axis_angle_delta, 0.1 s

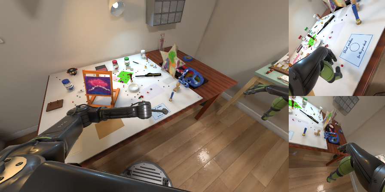R 421 -406 267, 17 2 -98, 97 18 18, 96, tips 15 -12 123, 21 106 124, 4 106 125, -13 107 122, -28 104 102. L 447 55 26, 1 1 -100, -99 -12 -1, 10, tips 18 -29 106, 18 -64 108, 6 -43 74, -10 -40 67, -21 -39 60. Base. Head 10 48. Camera 99 11 591, 66 12 -74, 17 -98 0

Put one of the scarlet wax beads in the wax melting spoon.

right position: 0.0 0.0 0.0; rotation: -0.83 -0.56 0.05 0.1; thumb: 0.0 0.0 0.0; ring: 0.0 0.0 0.0
left position: 0.0 0.0 -0.7; rotation: 0.10 0.16 0.98 0.5; gripper: 0.4; thumb: 0.0 -0.2 -0.1; index: 0.0 0.4 -0.1; middle: 0.0 0.0 -0.1; ring: 0.0 0.0 -0.2; little: 0.0 0.0 -0.1
base: 0.0 0.0 0.0
head: -0.1 0.0
